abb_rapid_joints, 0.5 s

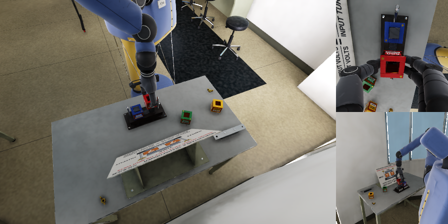R joints 7 125 -25 132 -56 15 -17, 418 -608 139, -1 -1 -100, -81 59 0, 46, tips 0 -34 176, 15 35 178, -15 35 178. Torso joints 604. Base. Camera 728 -991 783, -25 48 -84, 86 50 3
MoveAbsJ [7.2,125.4,-25.1,131.9,-55.8,15.5,-17.4], vmax, fine, tool0;
g_MoveTo 46.4;
Set_thumb [0.0,-33.9,176.0];
Set_index [15.2,34.9,177.8];
Set_middle [-15.2,34.9,177.8];
Set_torso [603.8];
Set_base [0.0,0.0,0.0];

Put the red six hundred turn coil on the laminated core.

MoveAbsJ [6.4,124.4,-25.3,131.9,-55.6,14.0,-17.3], vmax, fine, tool0;
g_MoveTo 31.4;
Set_thumb [0.0,-3.1,164.1];
Set_index [15.2,9.2,170.5];
Set_middle [-15.2,8.3,169.8];
Set_base [0.0,-0.1,0.0];
